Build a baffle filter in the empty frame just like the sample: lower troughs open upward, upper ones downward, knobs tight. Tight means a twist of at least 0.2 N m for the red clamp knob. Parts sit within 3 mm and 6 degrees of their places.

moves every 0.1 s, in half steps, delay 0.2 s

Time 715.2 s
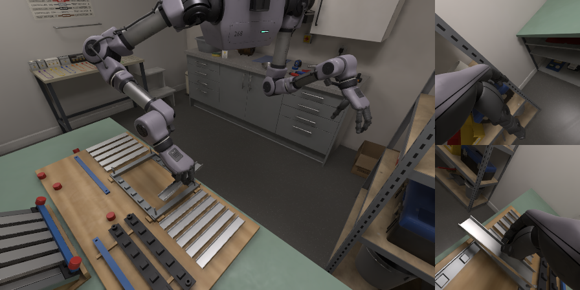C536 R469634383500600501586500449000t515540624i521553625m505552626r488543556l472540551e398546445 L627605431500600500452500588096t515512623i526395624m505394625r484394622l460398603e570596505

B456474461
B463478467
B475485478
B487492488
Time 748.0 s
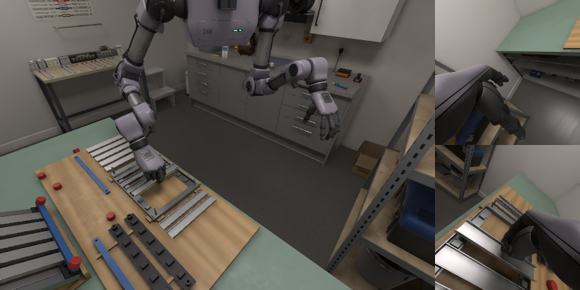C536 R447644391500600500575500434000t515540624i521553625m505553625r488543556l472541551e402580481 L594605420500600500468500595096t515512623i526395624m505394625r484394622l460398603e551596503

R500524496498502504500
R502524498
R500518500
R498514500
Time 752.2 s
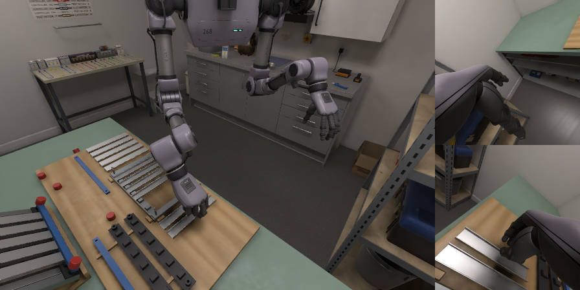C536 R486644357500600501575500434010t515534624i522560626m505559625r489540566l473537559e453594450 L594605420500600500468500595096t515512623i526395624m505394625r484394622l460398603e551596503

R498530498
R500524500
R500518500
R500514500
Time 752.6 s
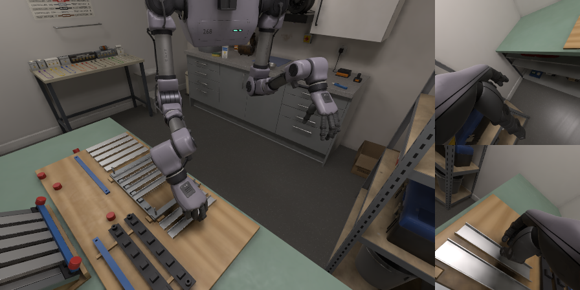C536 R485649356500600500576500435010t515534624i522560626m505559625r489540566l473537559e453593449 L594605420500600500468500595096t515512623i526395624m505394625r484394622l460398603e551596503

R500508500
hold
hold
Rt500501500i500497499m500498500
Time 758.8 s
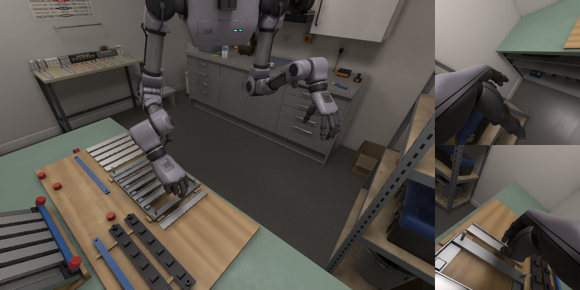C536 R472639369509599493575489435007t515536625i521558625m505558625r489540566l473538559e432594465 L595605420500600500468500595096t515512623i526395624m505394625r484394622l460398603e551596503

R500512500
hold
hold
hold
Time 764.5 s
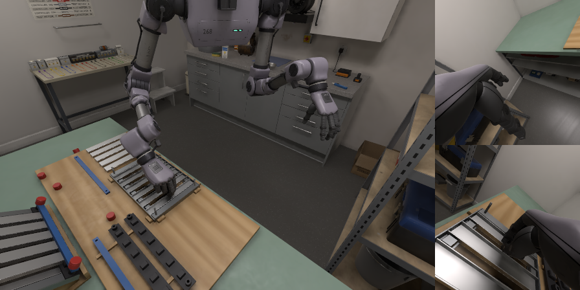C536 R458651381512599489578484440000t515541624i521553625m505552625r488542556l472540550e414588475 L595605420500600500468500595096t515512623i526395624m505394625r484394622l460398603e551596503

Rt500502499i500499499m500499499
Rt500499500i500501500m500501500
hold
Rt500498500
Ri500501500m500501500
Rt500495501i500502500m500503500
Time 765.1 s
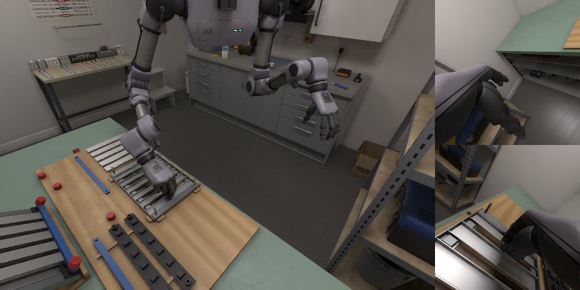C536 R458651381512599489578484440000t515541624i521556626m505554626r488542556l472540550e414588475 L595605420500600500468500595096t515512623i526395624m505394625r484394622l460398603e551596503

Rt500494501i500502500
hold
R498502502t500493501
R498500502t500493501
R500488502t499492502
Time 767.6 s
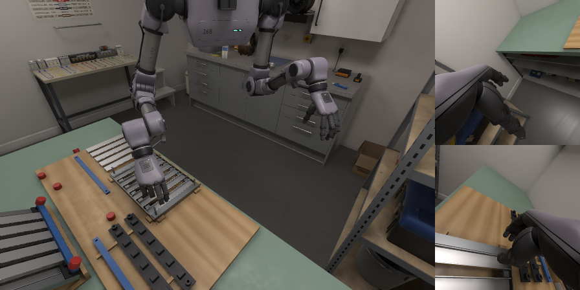C536 R456637363508599490541488410037t515521625i523573626m505573626r489540566l473538560e424592468 L594605420500600500468500595096t515512623i526395624m505394625r484394622l460398603e551596503

R494500454502536502500
R494500454504538502500
R494500454504538502500
R492500452504538502500
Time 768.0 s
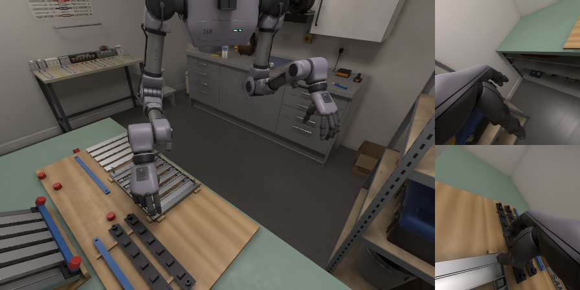C536 R454637353505600492515491402037t515521625i523573626m505573626r489540566l473538560e434594460 L594605420500600500468500595096t515512623i526395624m505394625r484394622l460398603e551596503

R492500454504536502500
R494498452504536500500
R494500452504538500500
R494500452502538502500
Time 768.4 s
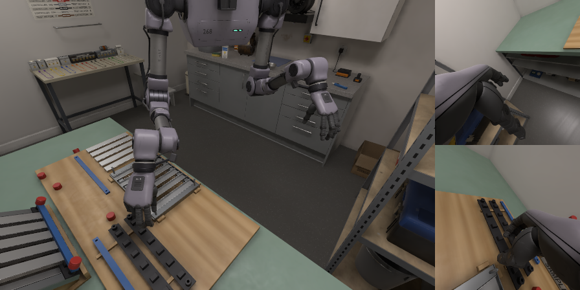C536 R452637345502600494491495401037t515521625i523573626m505573626r489540566l473538560e441594452 L594605420500600500468500595096t515512623i526395624m505394625r484394622l460398603e551596503

R494500454502538502500
R494500454504536502500
R492500454504536502500
R492500456504536500500
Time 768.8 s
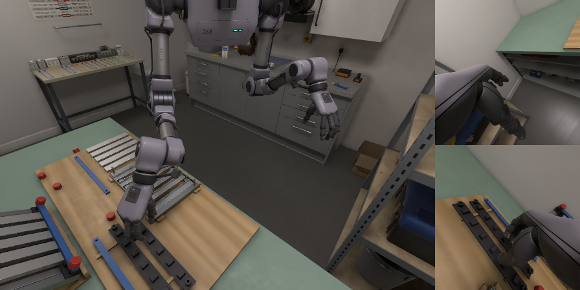C536 R451637333501600497460498408037t515521625i523573626m505573626r489540566l473538560e450589437 L595605420500600500468500595096t515512623i526395624m505394625r484394622l460398603e551596503

R494502460504536500500
R496504466504532502500
R498518478502520502500
R498530488
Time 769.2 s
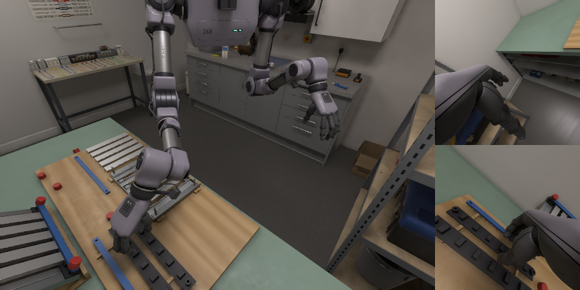C536 R449638324501600500437501422037t515521625i523573626m505573626r489540566l473538560e456582423 L594605420500600500468500595096t515512623i526395624m505394625r484394622l460398603e551596503

R498524496
R500510498
R500502498
hold
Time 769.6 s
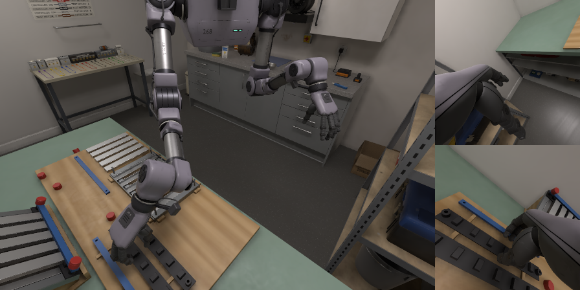C536 R448642322500600501432501426037t515521625i523573626m505573626r489540566l473538560e458580420 L594605420500600500468500595096t515512623i526395624m505394625r484394622l460398603e551596503

hold
R500516496498498500500
R502532494
R502534496500498500500
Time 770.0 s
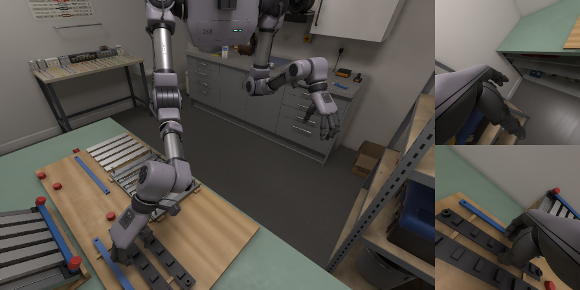C536 R449644321500600500433500426037t515521625i523573626m505573626r489540566l473538560e458579419 L594605420500600500468500595096t515512623i526395624m505394625r484394622l460398603e551596503

R500530498
R500522498
R500518500
hold
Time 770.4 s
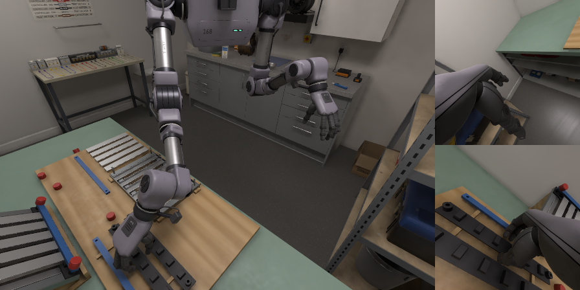C536 R449650320500600500434500425037t515521625i523573626m505573626r489540566l473538560e459578417 L594605420500600500468500595096t515512623i526395624m505394625r484394622l460398603e551596503

R500502500
R500500500
hold
Rt500505500i500497500m500497500
Rt500509500i499494500m500494500
Rm500494500
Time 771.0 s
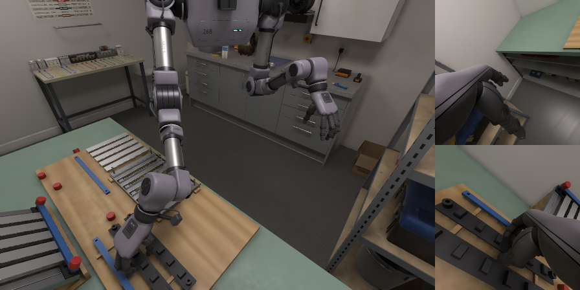C536 R449652320500600500434500425035t515522625i523572626m505572626r489540566l473538560e459577416 L594605420500600500468500595096t515512623i526395624m505394625r484394622l460398603e551596503

Rt501504499i500498499m500498499
Rt501511497i500495499m500496498r500500499l500500499
Rt502519495i499492498m500492497r500500497l500500497
Rt502523493i499489497m500490496
Rm500489496r500500497l500500498
R500498500i499488497r500500497l500500498
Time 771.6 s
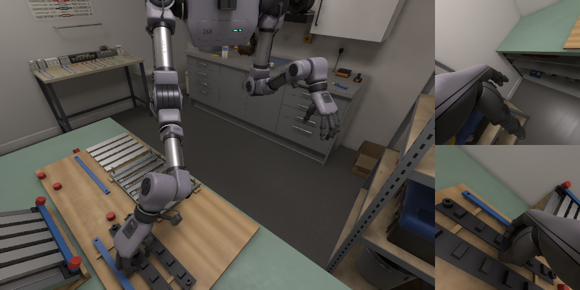C536 R449652320500600500434500425029t515525625i523570626m505570626r489540564l473538558e459577416 L594605420500600500468500595096t515512623i526395624m505394625r484394622l460398603e551596503

R500482500l500500498
R500464500r500500497l500500498
R498442500
R496430506500500500500r500501497l500501498
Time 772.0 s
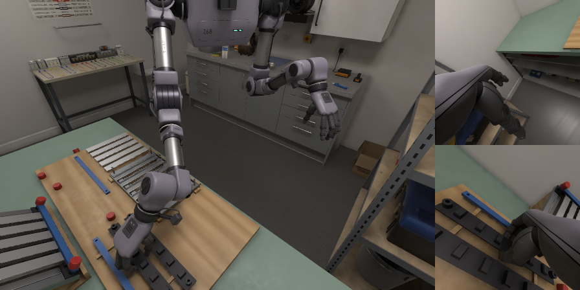C536 R449649320500600500434500425029t514526625i522570625m505570625r489540560l473538555e458578418 L594605420500600500468500595096t515512623i526395624m505394625r484394622l460398603e551596503

R486440534
R474464566
R465484588r500501499l500501498
R463496594
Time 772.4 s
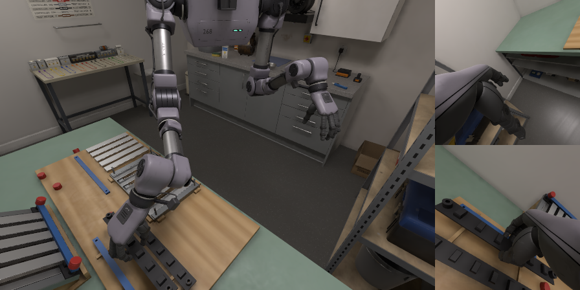C536 R447636325500600499434499425029t514526625i522570625m505570625r488541557l473539553e453585428 L595605420500600500468500595096t515512623i526395624m505394625r484394622l460398603e551596503

R463500594
R465502592502502500500
R465502592
R463502594
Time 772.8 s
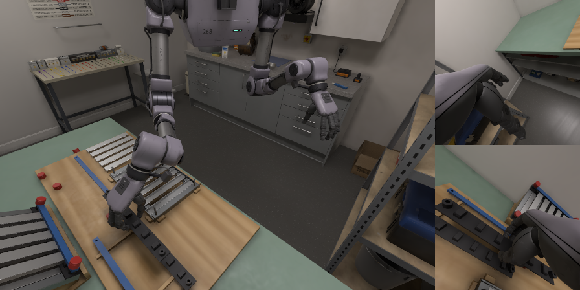C536 R439635345500600499434499425029t514526625i522570625m505570625r488542556l472540551e443593448 L594605420500600500468500595096t515512623i526395624m505394625r484394622l460398603e551596503

R461500594
R463500592
R467500584
R473502574
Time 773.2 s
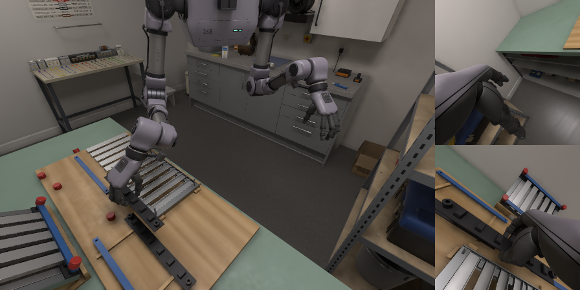C536 R431635366500600500433500426029t514526625i522570625m505570625r488542556l472540551e431594467 L594605420500600500468500595096t515512623i526395624m505394625r484394622l460398603e551596503

R480508554
R486512534
R492510516
hold
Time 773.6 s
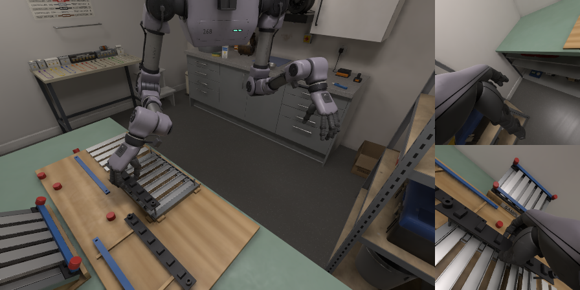C536 R426636380500600500433500426029t514526625i522570625m505570625r488542556l472540551e423591479 L594605420500600500468500595096t515512623i526395624m505394625r484394622l460398603e551596503

hold
hold
hold
R502508496504500504500
R504514492506500508500
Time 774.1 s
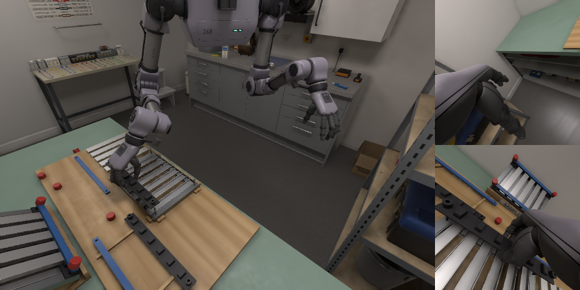C536 R425637381500600500433500426029t514526625i522570625m505570625r488542556l472540551e422591480 L594605420500600500468500595096t515512623i526395624m505394625r484394622l460398603e551596503

R504512494504500506500
R500508498
R498506500
R500504498
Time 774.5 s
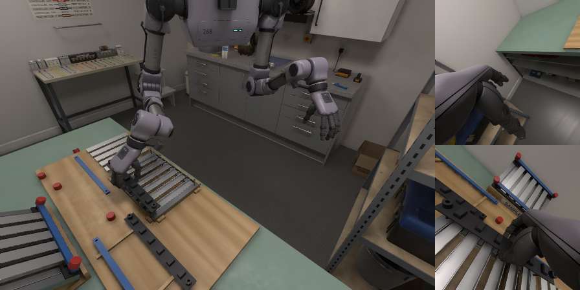C536 R426639380496600503433500426029t514526625i522570625m505570625r488542556l472540551e426592478 L595605420500600500468500595096t515512623i526395624m505394625r484394622l460398603e551596503

R502504500
R502502502
R500502502
hold
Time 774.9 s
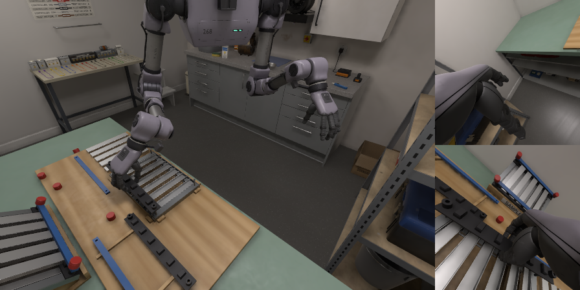C536 R425640380496600503433500426029t514526625i522570625m505570625r488542556l472540551e426592478 L594605420500600500468500595096t515512623i526395624m505394625r484394622l460398603e551596503

R498502500
R498502498
R498502498
R500502500
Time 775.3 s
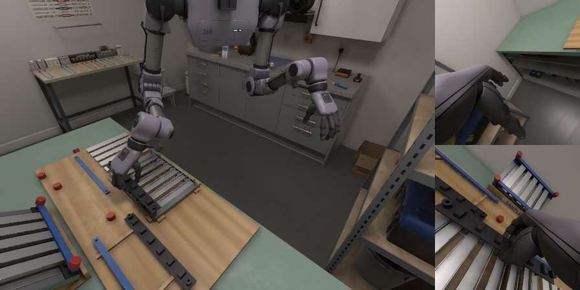C536 R425640381496600503433500426029t514526625i522570625m505570625r488542556l472540551e426592478 L594605420500600500468500595096t515512623i526395624m505394625r484394622l460398603e551596503

hold
hold
hold
R500500500t504522493r500501499l500501500
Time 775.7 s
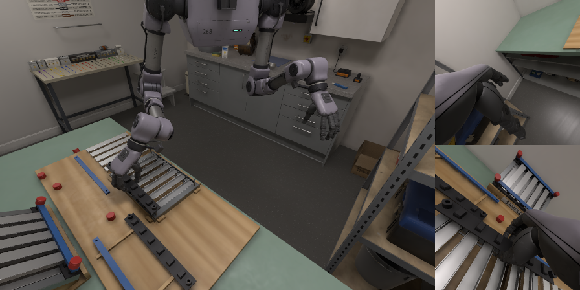C536 R425641380496600503433500426029t514526625i522570625m505570625r488542556l472540551e426592478 L594605420500600500468500595096t515512623i526395624m505394625r484394622l460398603e551596503

R502504500
R502506500
R502506500
R500506498
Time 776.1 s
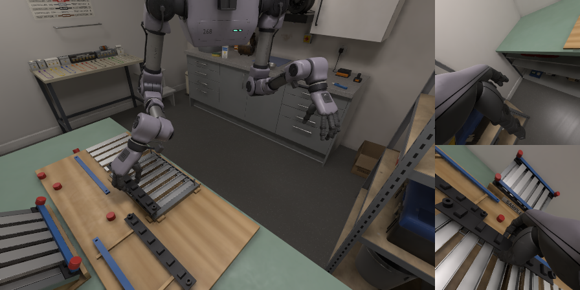C536 R426642381496600503433500426029t515526624i522570625m505570625r488543555l472540551e427592478 L594605420500600500468500595096t515512623i526395624m505394625r484394622l460398603e551596503

R498506500
R498504500
R500504500
R502502498498502500500
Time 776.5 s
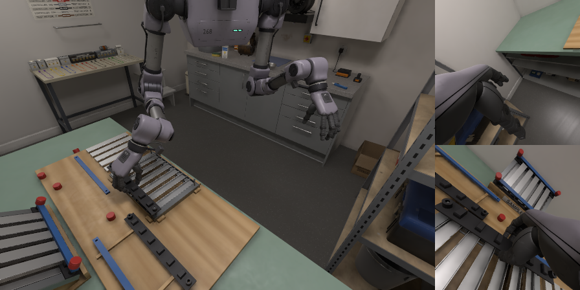C536 R425643381496600503433500426029t515526624i522570625m505570625r488543555l472540551e427592478 L594605420500600500468500595096t515512623i526395624m505394625r484394622l460398603e551596503

R502502500498500500500
R500504502
R498504502500498498500
R500506500498500498500
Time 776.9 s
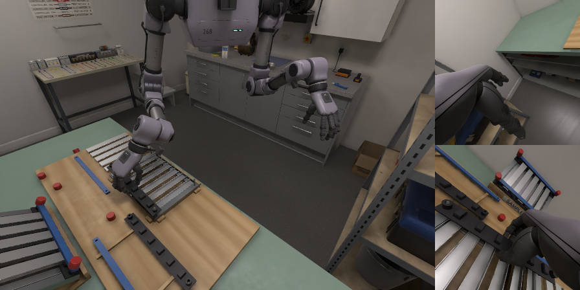C536 R425643381496600502433499426029t515526624i522570625m505570625r488543555l472540551e427592479 L594605420500600500468500595096t515512623i526395624m505394625r484394622l460398603e551596503

R500504498498500498500
R502504498498500498500
R500504500498502498500
R500502502498502498500
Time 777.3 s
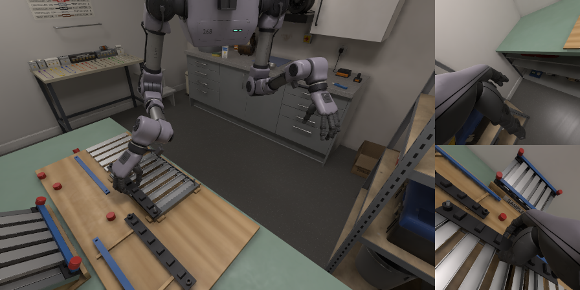C536 R425644381498600501434499425029t515526624i522570625m505570625r488543555l472540551e427592479 L594605420500600500468500595096t515512623i526395624m505394625r484394622l460398603e551596503

R500502502
R500502500t502521494
R500502500500500498500
R502502500
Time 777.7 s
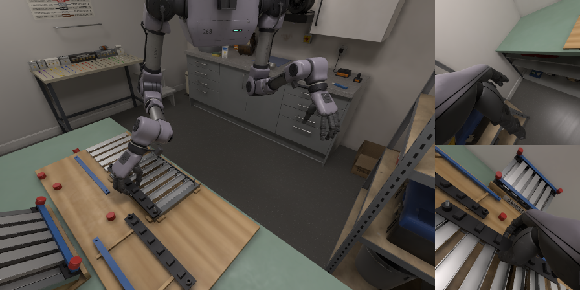C536 R425645381499600500433499426029t515526624i523570625m505570625r488543555l472540551e426592480 L594605420500600500468500595096t515512623i526395624m505394625r484394622l460398603e551596503

R502506500
R500510500498500500500
R500510500
R500510500
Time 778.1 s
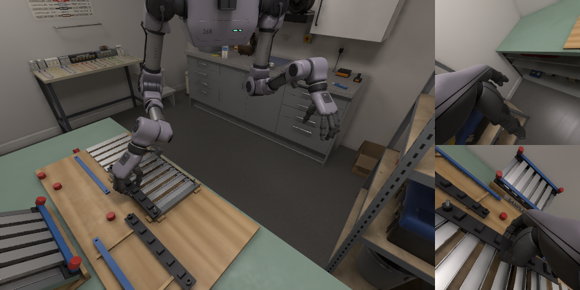C536 R425646381499600500433499426029t514526624i522570625m505570625r488543555l472540551e426592480 L594605420500600500468500595096t515512623i526395624m505394625r484394622l460398603e551596503

R500510500
R500510500
R500508500
R500508500
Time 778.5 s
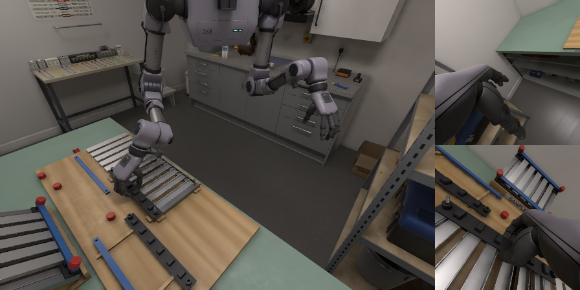C536 R425648381499600499433499426029t514526624i522570625m505570625r488543555l472540551e426592480 L594605420500600500468500595096t515512623i526395624m505394625r484394622l460398603e551596503

hold
hold
hold
hold
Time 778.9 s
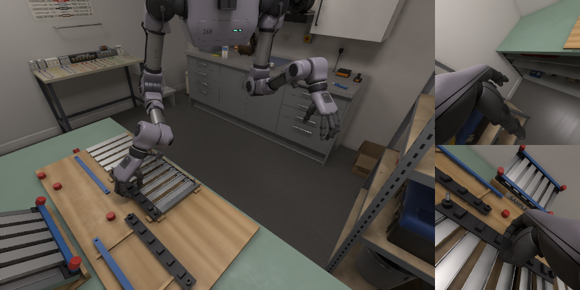C536 R425650381499600499433499426029t514526625i522570625m505570625r488543555l472540551e427592480 L594605420500600500468500595096t515512623i526395624m505394625r484394622l460398603e551596503

Rt503516496i499491498m500492498
Rt501506499i500497499m500497499
Rt500499500i500501500m500501500
hold
Ri500501500
Rt500499500i500501500m500501500
Rt500497500i500503500m500503500
Rt500494500i500504500m500504500r500499503l500499502
Rt500496500i500502500r500497506l501498505
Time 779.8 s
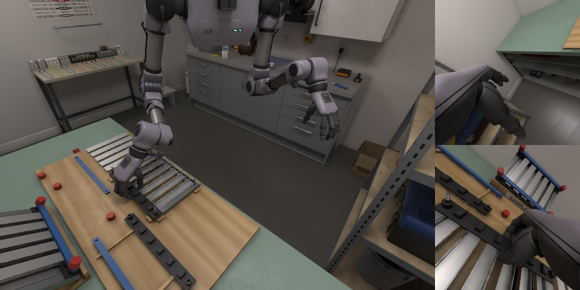C536 R425650381499600499433499426035t514523625i523573625m505573626r488543555l472540551e427592480 L594605420500600500468500595096t515512623i526395624m505394625r484394622l460398603e551596503

Rm500500499r500498507l501498506
R500498500t501500500i500499500r500499506l500499505
R500484500m500499500r500500504l500499503
R502464498r500500503
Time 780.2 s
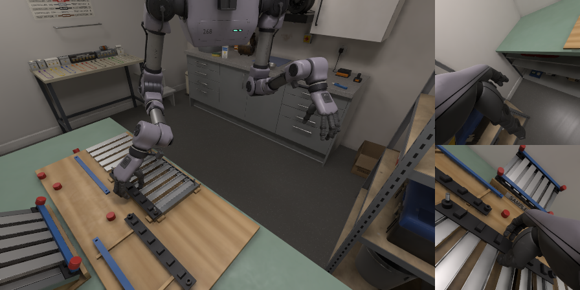C536 R425650381499600499433499426041t514519625i523575626m505575625r489541562l473538557e427592480 L594605420500600500468500595096t515512623i526395624m505394625r484394622l460398603e551596503

R506446490l500500501
R514438476l500500501
R530458450
R547486428502500500500
